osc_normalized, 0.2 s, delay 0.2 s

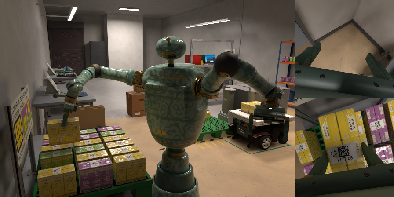R 539 -406 436, 29 -18 -94, -52 -85 1, 75. L 221 558 515, 74 16 -66, 21 -98 0, 110. Base. Camera 1139 721 838, -75 -63 -22, -64 76 0

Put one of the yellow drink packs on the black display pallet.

[-0.233, -0.195, 0.006, 0.001, 0.002, -0.111, -0.14, -0.001, -0.002, 0.001, 0.000, 0.000, 0.000, -1.00, 0.000, 0.000, 0.000]
